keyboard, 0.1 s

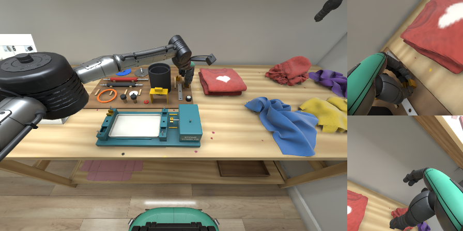R 327 21 370, 9 86 50, 15 -50 85, 86, tips 15 -4 125, 24 97 126, 6 97 126, -10 40 66, -21 39 59. L 71 333 498, 1 100 5, -33 5 -94, 11, tips 15 -33 124, 23 -58 126, 6 -59 125, -10 -40 62, -21 -40 56. Base. Head 0 34. Camera 373, 0 76 65, 100 0 0

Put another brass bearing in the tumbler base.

L> r9 x11 thumb 0 -1 0 ring 0 0 -1 little 0 0 -1
